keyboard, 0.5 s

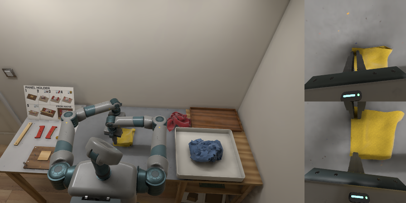R -270 1332 883, 0 100 1, 98 0 -21, 0. L -259 1332 1023, 3 99 -14, 99 -4 -11, 10. Base. Camera 1349, 1 70 71, 100 -2 0

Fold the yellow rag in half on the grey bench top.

R> d24 r37 s1 q2 j6 z40 L> a7 r33 s4 q10 z20
